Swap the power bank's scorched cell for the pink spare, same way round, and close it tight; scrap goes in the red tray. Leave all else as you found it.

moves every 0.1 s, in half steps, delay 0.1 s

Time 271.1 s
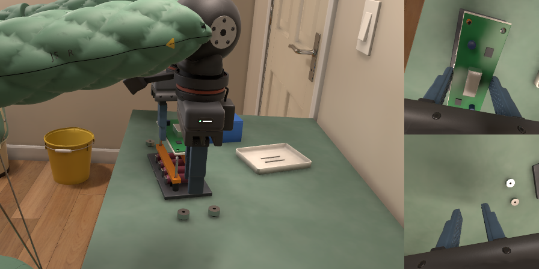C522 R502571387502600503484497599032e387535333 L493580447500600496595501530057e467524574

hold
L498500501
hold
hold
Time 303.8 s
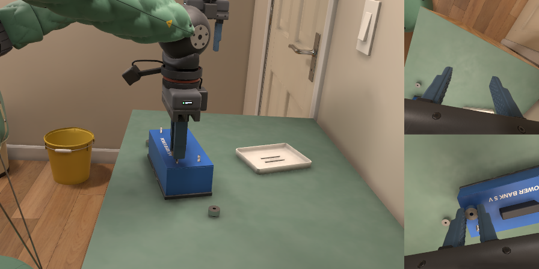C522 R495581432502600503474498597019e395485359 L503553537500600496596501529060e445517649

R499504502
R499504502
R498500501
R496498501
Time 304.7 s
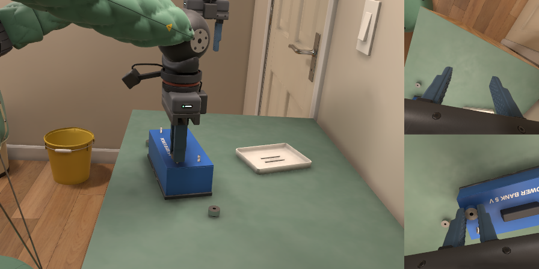C522 R495582432502600503474498597019e396485359 L503553537500600496596501529060e445517649

R496504501
R496504501
hold
R496502501
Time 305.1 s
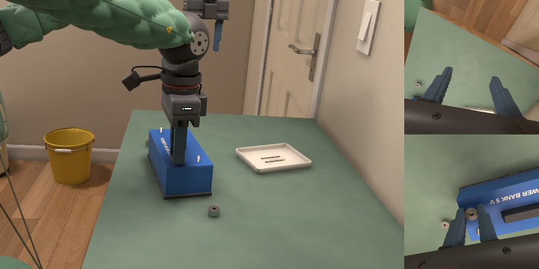C522 R495583432502600503474498597019e396486359 L503553537500600496596501529060e445517649

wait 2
R496500501500522500500e515488519
R496500501500546500500e514474527
R497500503500574500500e514462538
R497500503501596502500e516452550
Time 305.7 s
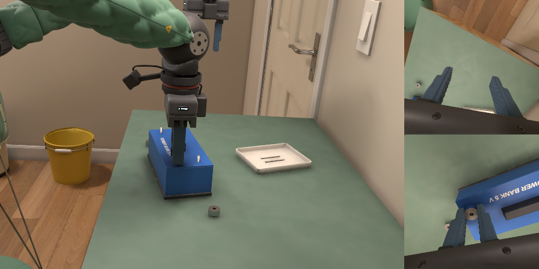C522 R495583431503600502490498599019e396483361 L503553537500600496596501529060e445518649

R497500503501606502500e514446558
R497500503498604501500e515444564
R497500503498602501500e516444568
R497498503500600500500e518458557
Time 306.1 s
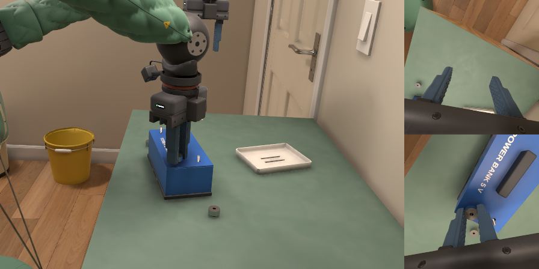C522 R495583430503600500559498581019e395471372 L503553537500600496596501529060e445518649

R497498503500598500500e518480535
R497498503500596500500e518498512
R497498503500596500500e517512495
R497498503500594500500e518510499
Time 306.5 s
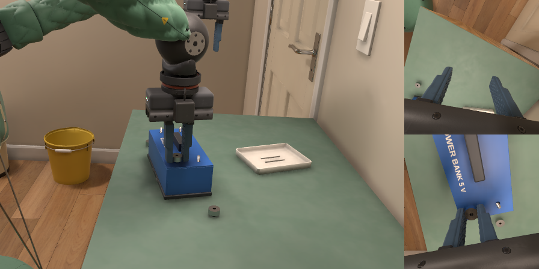C522 R495583428502600497599498512019e395465378 L503553537500600496596501529060e445518649

R497498503502596499500e519504507
R499498502502598499500e518506504
R499498502500598500500e519516493
R499498502500596500500e520512497
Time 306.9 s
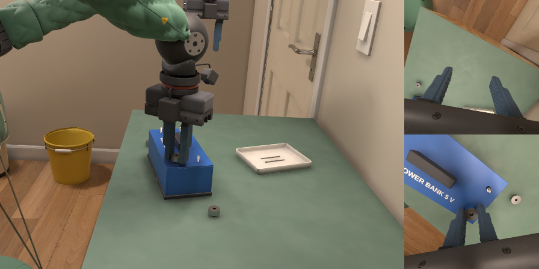C522 R493583427500600497583498444019e395465378 L503553537500600496596501529060e445518649

R499498502500596500500e521502507
R499498502500598500500e520504505
R499498502500598500500e518506505
R499498502500594500500e516508500
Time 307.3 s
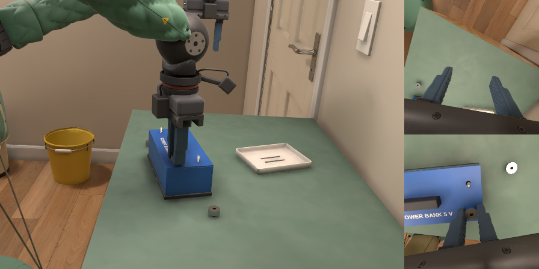C522 R492583428498600497534498406019e395465379 L503553537500600496596501529060e445517649

R501498502499594498500e518510499
R501498502499596498500e518510497
R500498500499596498500e518504504
R500496500500598500500e517500510
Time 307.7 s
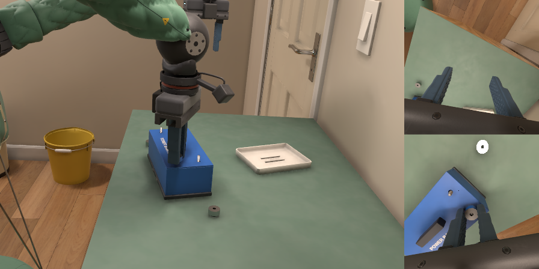C522 R491583429497600499465498406019e395465378 L503553537500600496596501529060e445518649

R498496501500598500500e516504506
R499496502499596498500e517514493
R499496502499596498500e518508499
R499496502500594500500e519502509
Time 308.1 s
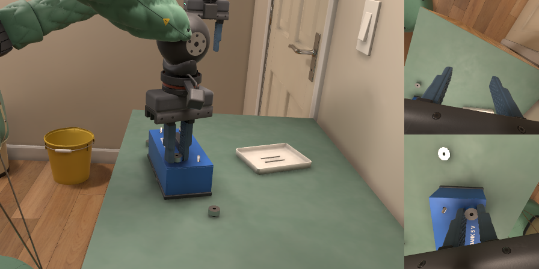C522 R491583431497600501411498454019e395466378 L503553537500600496596501529060e445518649

R499496502500596500500e518506505
R498496501500592500500e517496516
R498496501500580500500e518496514
R498496501498562501500e519514493
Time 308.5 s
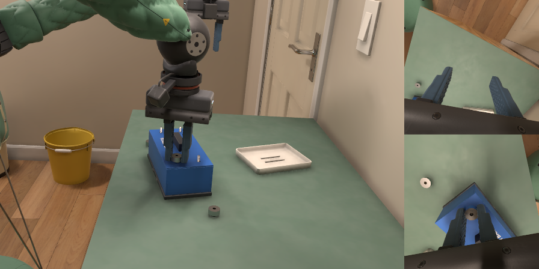C522 R492583432498600503403498522019e395464379 L503553537500600496596501529060e445518649

R498496501498538501500e517520487
hold
R498496501500502500500
hold
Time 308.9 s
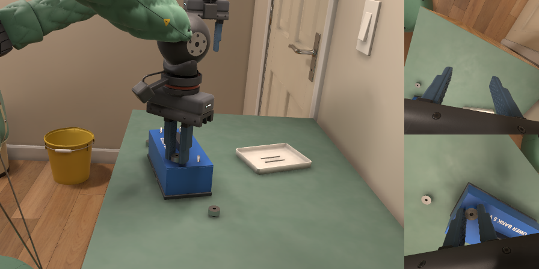C522 R493583432499600503413498550019e395466377 L503553537500600496596501529060e445518649

R498496501500500500514
R498496501500500500510e517510495
Re517518487
hold
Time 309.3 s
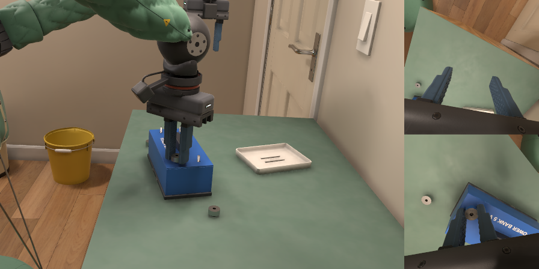C522 R493583432499600503414498551019e395467377 L503553537500600496596501529060e445517649

hold
hold
hold
hold
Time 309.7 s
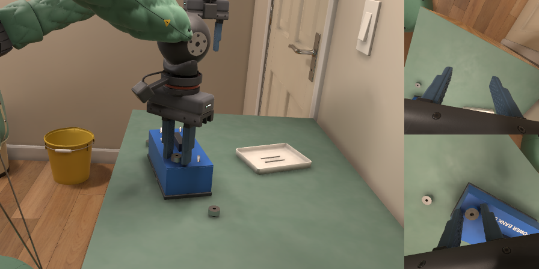C522 R493583432499600503414498551029e395468375 L503553537500600496596501529060e445517649

hold
Re517514493
R497496503500498500500e517522485
R496496501499482498500e517530479
R498496501499460498500
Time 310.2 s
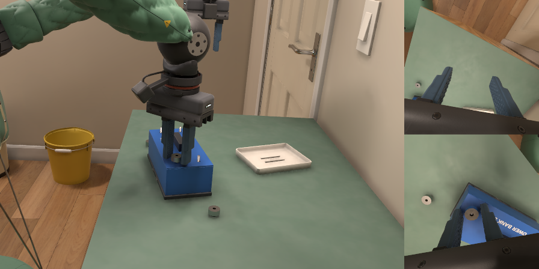C522 R493583432499600503413498549029e395470373 L503553537500600496596501529060e445518649

R498496501500432500500
R499496502500408500500
R498498501500396500500
R498498501500396500500
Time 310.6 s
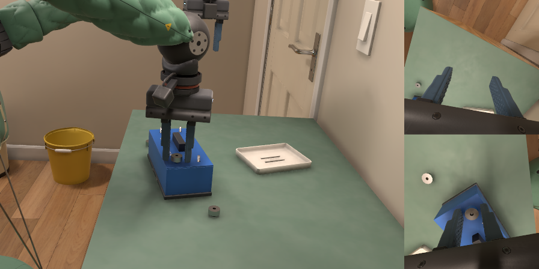C522 R492583431498600502400498494029e396479364 L503553537500600496596501529060e445518649

R497496503500396500500
R497496503500394500500
R497496503500396500500
R498496501500396500500
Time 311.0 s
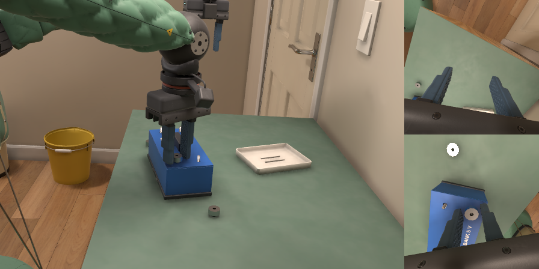C522 R491583430497600500434498425029e397490356 L503553537500600496596501529060e445518649

R498498501500396500500
R498498501500396500500
R499498502500394500500
R499496502499396498500
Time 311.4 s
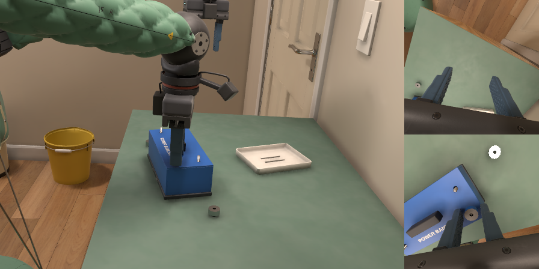C522 R491583428497600498508498400029e398499351 L503553537500600496596501529060e445518649

R497496503500396500500
R497496503500396500500
R499496502500396500500e519530493
R498498501500394500500
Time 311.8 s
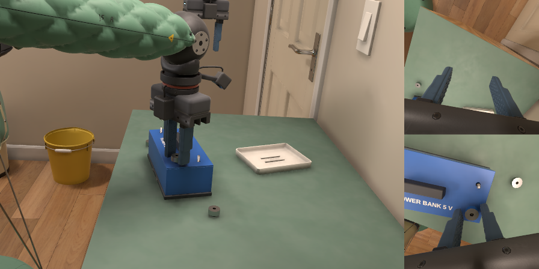C522 R493583428500600497576498435029e399506348 L503553537500600496596501529060e445518649

R498498501500396500500
R499496502499396498500
R499496502499394498500
R496496501500396500500e516522498
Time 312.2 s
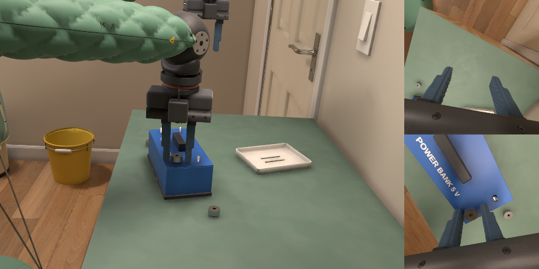C522 R495583428502600498600498508029e400511345 L503553537500600496596501529060e445518649

R497496503500394500500e516524498
R498498501500396500500e516520500
R498496501500394500500e515516500
R497496503500396500500e515514500
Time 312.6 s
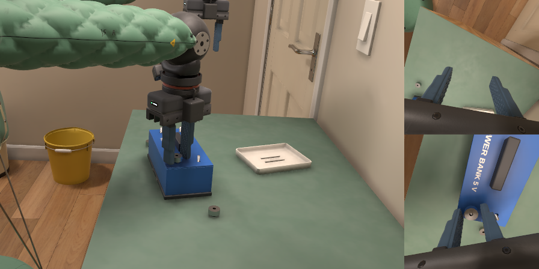C522 R495583430503600500564498577029e401516344 L503553537500600496596501529060e445518649

R497496503500394500500
R497496503500398500500
R498498501499412498500
R498496501499434498500
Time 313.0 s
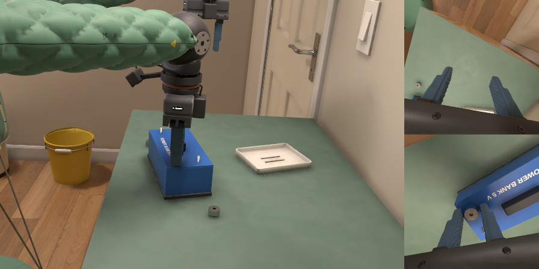C522 R495583431502600502493498600029e402519343 L503553537500600496596501529060e445518649

R498496501500462500500
hold
hold
R497496503500500500494
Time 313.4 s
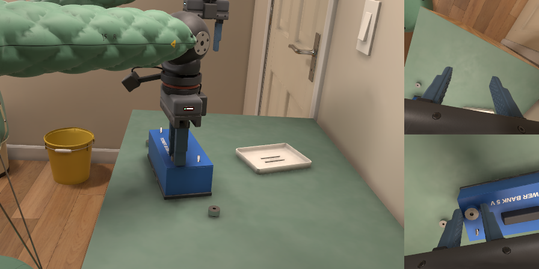C522 R494583432502600502469498595029e402520343 L503553537500600496596501529060e445518649

hold
hold
R498498501500500500494
hold
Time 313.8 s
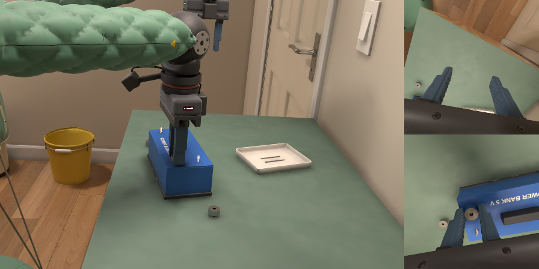C522 R494583432502600502469498595019e402520343 L503553537500600496596501529060e445518649

R499498502500500500494
hold
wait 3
R499498502500524500500e511504503
R499498502500550500500
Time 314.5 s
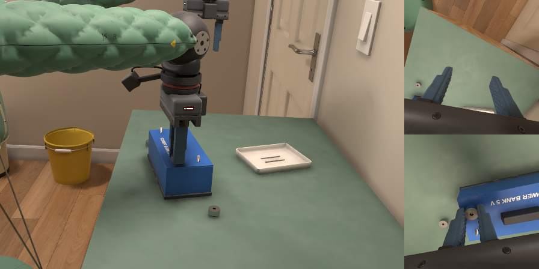C522 R494583432501600502471498596019e402520343 L503553537500600496596501529060e445518649

R499498502500576500500
R499498502500594500500
R499498502500606500500e506486509
R499496502499608498500e506486509
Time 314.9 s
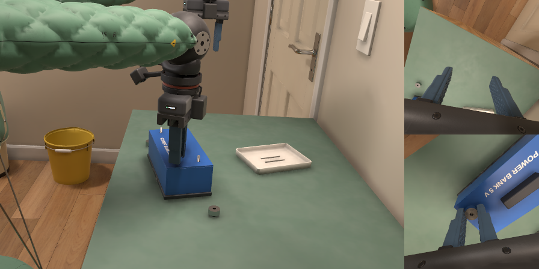C522 R495583430502600501539498592019e401518343 L503553537500600496596501529060e445518649

R499496502499608498500e507482511
R499496502500606500500e507480511
R499496502500606500500e508480512
R499496502500608500500e508478512
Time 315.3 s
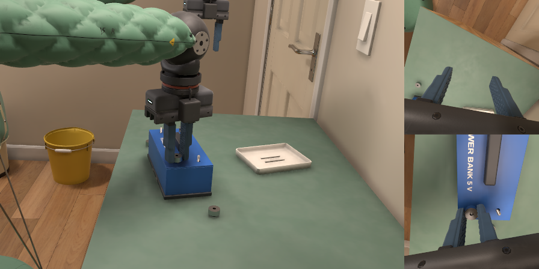C522 R495583429502600499593498537019e400514344 L503553537500600496596501529060e445518649

R499496502500610500500e508476514
R499496502500610500500e508474514
R499496502500608500500e509474516
R499496502500606500500e509472516
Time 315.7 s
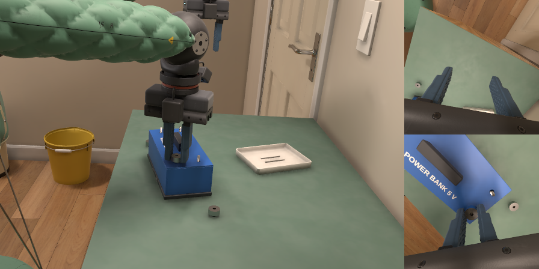C522 R494583428501600497594498467019e400511345 L503553537500600496596501529060e445518649

R499496502500608500500e509470518
R499496502500608500500e510468520
R499496502500606500500e508468523
R499496502500606500500e508466523
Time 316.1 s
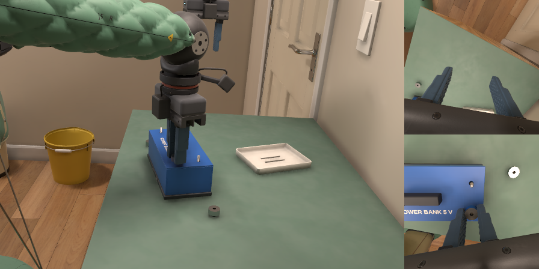C522 R492583428499600498542498409019e399505348 L503553537500600496596501529060e445517649

R498496501500608500500e509464525
R498496501500606500500e509462526
R500496500498604501500e510462528
R500496500498606501500
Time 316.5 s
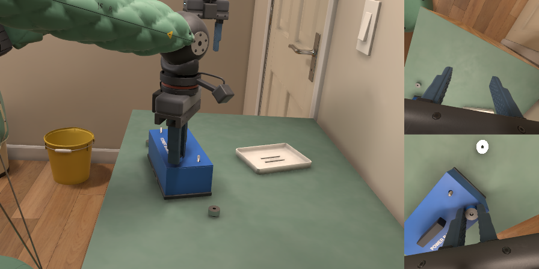C522 R491583429497600500464498407019e398497352 L503553537500600496596501529060e445518649

R500496500498608501500
R498496501499606498500
R498496501498606499500
R498496501498606501500
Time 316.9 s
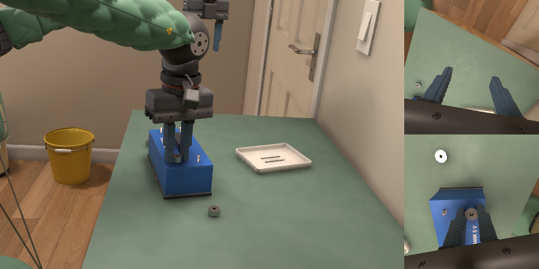C522 R491583431497600502408498461019e397488358 L503553537500600496596501529060e445518649

R498496501498606501500
R498496501498602501500
R498496501498584501500
R498496501498562501500
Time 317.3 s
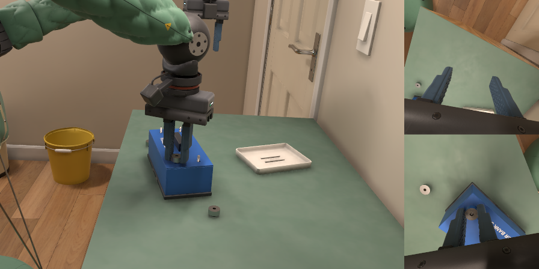C522 R492583432499600504407497536019e396476367 L503553537500600496596501529060e445518649

R498496501499532498500
hold
hold
R498496501498500501514
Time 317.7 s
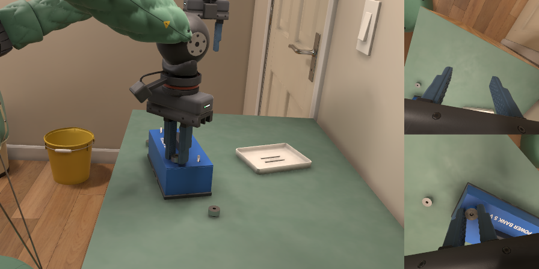C522 R493583432500600504416498554019e395471371 L503553537500600496596501529060e445518649

R498496501498500501510
hold
hold
hold
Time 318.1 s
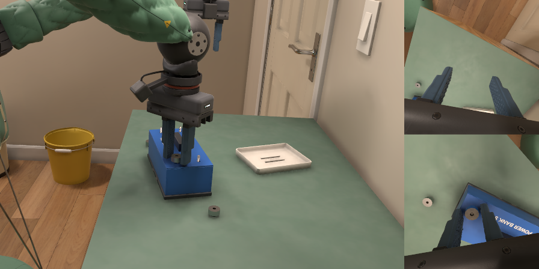C522 R493583432499600503416498555029e395471372 L503553537500600496596501529060e445518649

hold
R499496502500496500500
R499496502500478500500
R499496502500454500500
R498498501500426500500
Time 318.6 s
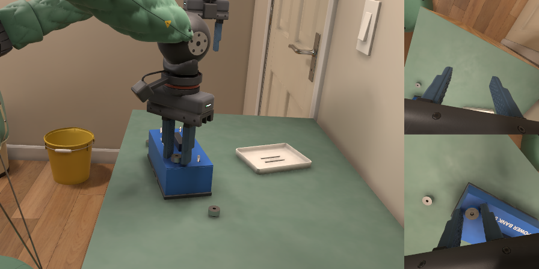C522 R493583432499600503413498549029e395472371 L503553537500600496596501529060e445518649

R496496501500406500500
R496496501500396500500
R499496502500392500500
R499496502500396500500
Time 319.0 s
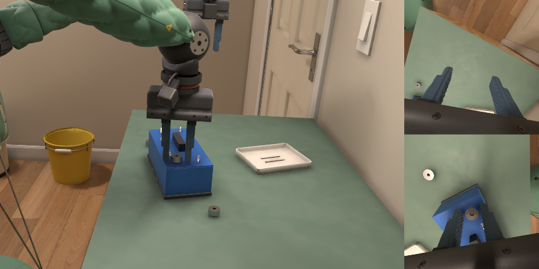C522 R491583431497600502401498485029e396483361 L503553537500600496596501529060e445518649

R499496502500392500500
R499498502500394500500
R498498501500394500500
R498498501500392500500
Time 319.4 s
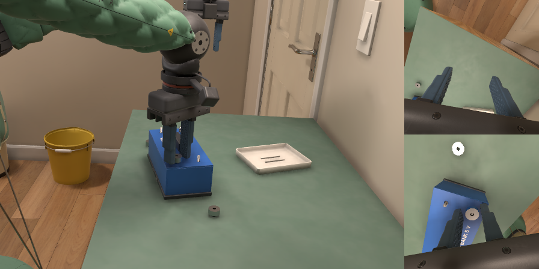C522 R491583430497600499441498419029e397493354 L503553537500600496596501529060e445518649

R497496503500394500500
R497496503500394500500
R497496503500396500500
R496498501500394500500
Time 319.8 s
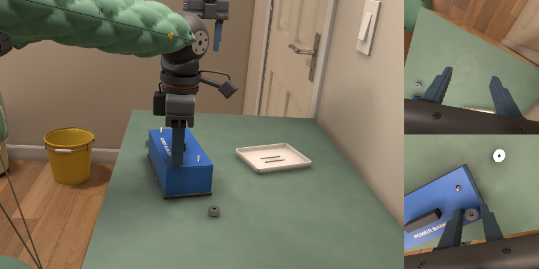C522 R492583428498600497527498404029e399503349 L503553537500600496596501529060e445518649

R498498501500394500500e518534491
R499496502500394500500e519532493
R497496503500396500500e517524495
R497496503500392500500e516522498
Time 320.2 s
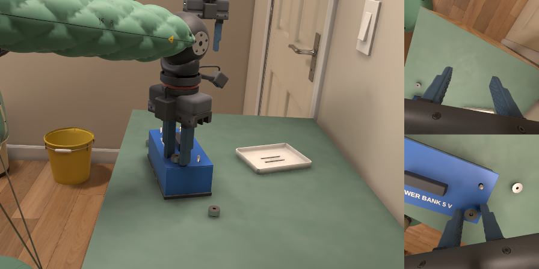C522 R493583427500600497582498443029e399509346 L503553537500600496596501529060e445518649

R498496501500392500500e516520498
R498498501500396500500e516520498
R499496502499394498500e515516500
R497498503499392498500e515518500
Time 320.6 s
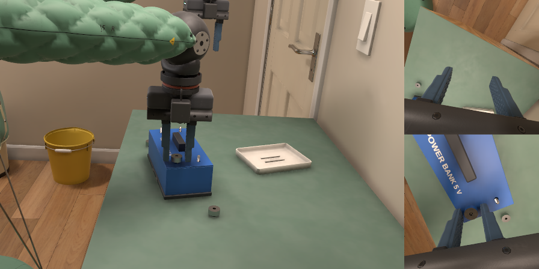C522 R495583428502600498598498520029e400514344 L503553537500600496596501529060e445517649

R496496501500392500500e515516500
R498496501500392500500e515514500
R498496501500392500500e515514502
R499496502500396500500e515514502
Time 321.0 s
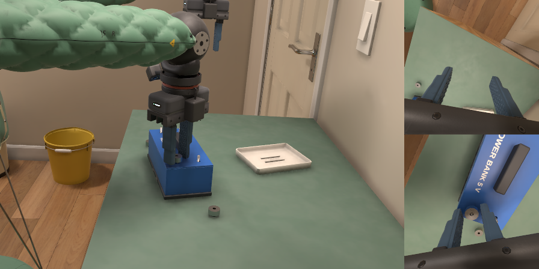C522 R495583430503600501553498585029e401518343 L503553537500600496596501529060e445517649

R499496502500398500500e515512502
R499496502500414500500e513508503
R496496501500438500500
R496498501500466500500
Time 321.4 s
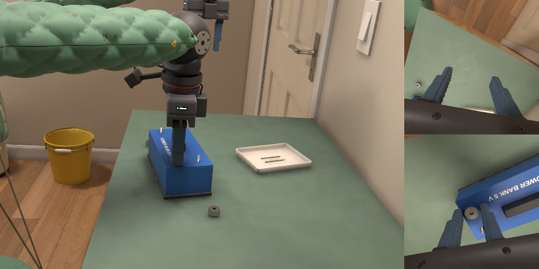C522 R495583432501600502478498598029e402521342 L503553537500600496596501529060e445518649

hold
hold
R498496501499502498494
hold
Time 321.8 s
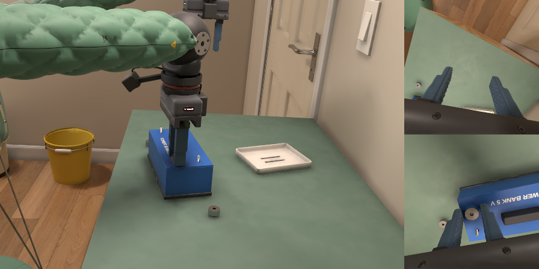C522 R494583432501600503469498595029e402521342 L503553537500600496596501529060e445518649

R497496503500500500500
R497496503500500500494
R499496502500500500500
R498496501500500500494
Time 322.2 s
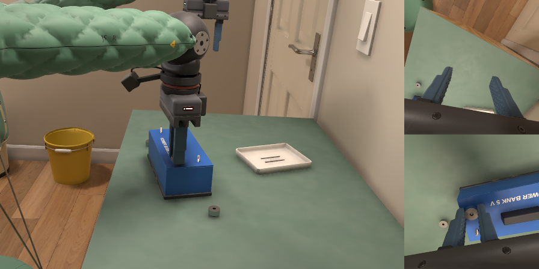C522 R494583432502600502469498595019e402521342 L503553537500600496596501529060e445518649

hold
R498496501500500500494
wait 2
R498496501500522500500
R498496501500548500500
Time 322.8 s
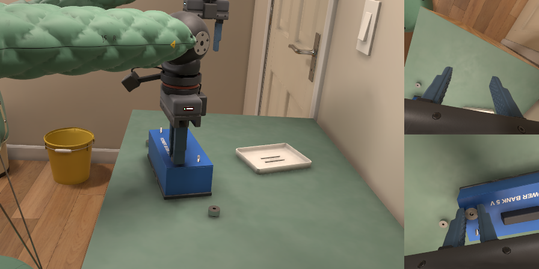C522 R494583432502600503471498596019e402521342 L503553537500600496596501529060e445518649

R499496502500576500500
R499496502500596500500e510488508
R499496502500604500500e510488508
R499496502500604500500e509484510
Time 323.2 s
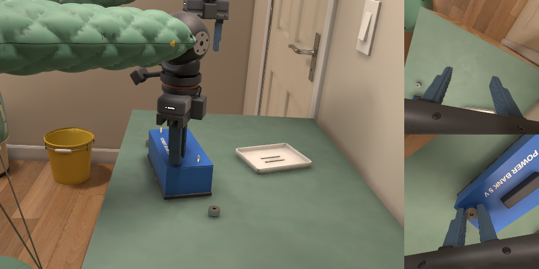C522 R495583431503600501531498595019e401519343 L503553537500600496596501529060e445518649

R499496502500608500500e508480512
R499496502500606500500e508480512
R499496502500608500500e509478512
R499496502500606500500e509478512
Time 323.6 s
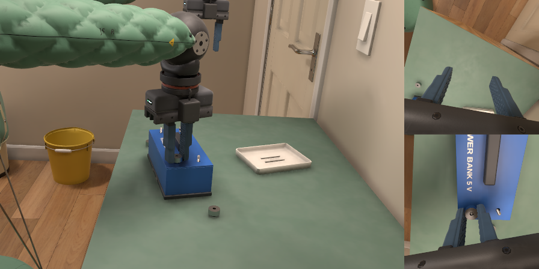C522 R495583429503600499590498544019e400516344 L503553537500600496596501529060e445518649

R499496502500606500500e508476514
R499496502500606500500e509476516
R499496502500606500500e509474516
R499496502500606500500e509472518
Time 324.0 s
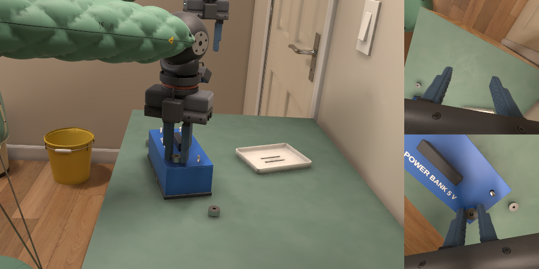C522 R494583428501600497594498467019e400511345 L503553537500600496596501529060e445518649

R499496502500606500500e509472518
R499496502500608500500e510470520
R499496502500610500500e510468520
R499496502500608500500e510466522
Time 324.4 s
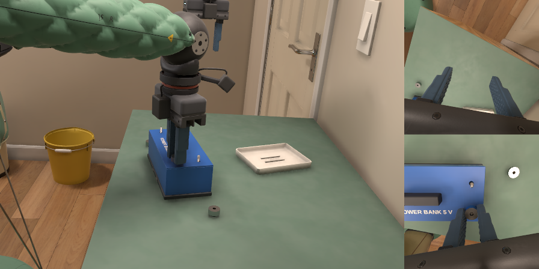C522 R492583428499600497542498409019e399505348 L503553537500600496596501529060e445518649

R499496502500606500500e509464525
R499496502500608500500e509464526
R499496502500604500500
R499496502500606500500
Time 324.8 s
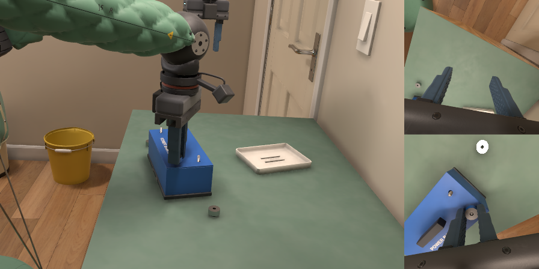C522 R491583429497600499464498407019e398498351 L503553537500600496596501529060e445518649

R499496502500606500500
R499496502498606501500
R499496502498606501500
R499496502499606498500
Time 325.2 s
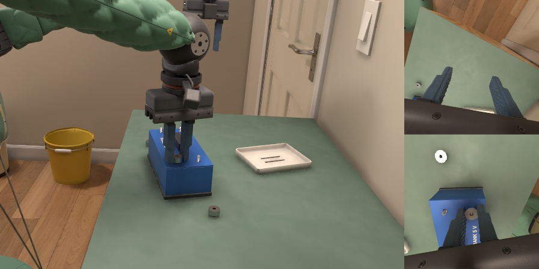C522 R491583431497600502408498461019e397488357 L503553537500600496596501529060e445518649

R498496501499606498500
R498496501498602501500
R499496502498586501500
R499496502500560500500
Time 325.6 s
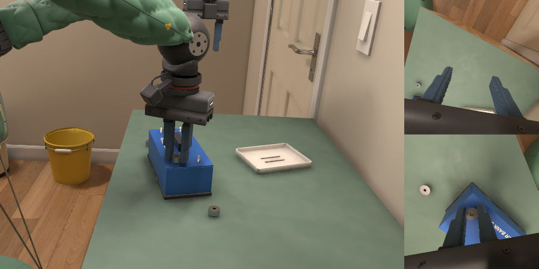C522 R492583432499600503409498542019e396474369 L503553537500600496596501529060e445518649

R499496502499532498500
hold
hold
hold
